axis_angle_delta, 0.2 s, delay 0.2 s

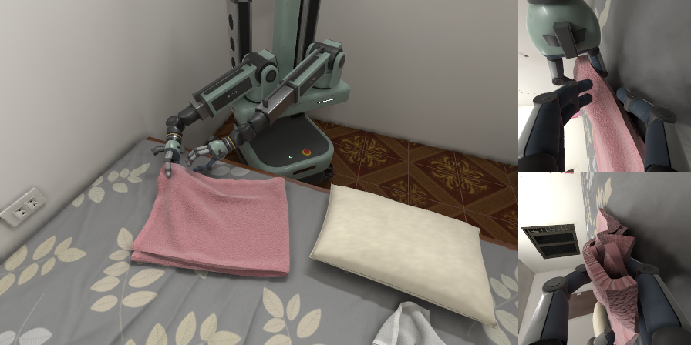R 349 -656 70, 92 -31 -24, -23 7 -97, 8, tips 0 -15 146, 12 8 147, -12 12 147. L 315 -562 59, 7 -94 -34, -3 33 -94, 34, tips 0 26 146, 12 -24 147, -12 -25 147. Camera 1068 -612 775, -63 28 -73, 39 92 1

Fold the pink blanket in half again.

right position: 0.0 0.0 0.0; rotation: 0.56 -0.44 0.71 0.1; gripper: 0.0; thumb: 0.0 1.2 -0.4; index: 0.0 -1.0 -0.4; middle: 0.0 -0.9 -0.4
left position: 1.4 -1.5 -0.2; rotation: -0.02 -0.01 1.00 2.1; thumb: 0.0 0.1 0.0; index: 0.0 -0.1 0.0; middle: 0.0 0.1 -0.1
